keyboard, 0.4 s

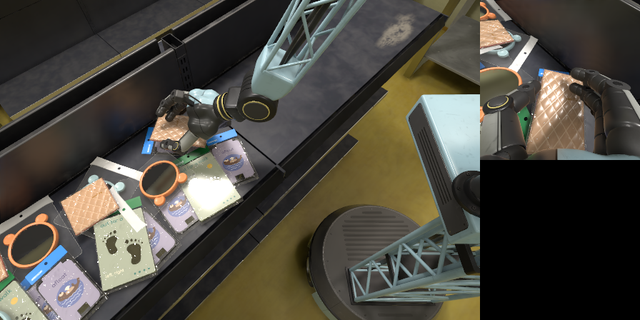R -193 606 452, -81 57 15, 7 -17 98, 53, tips 0 -48 175, 30 28 176, 0 28 176, -30 61 178. Camera 670, -2 87 50, 100 2 0

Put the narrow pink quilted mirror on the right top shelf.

> r15 x15
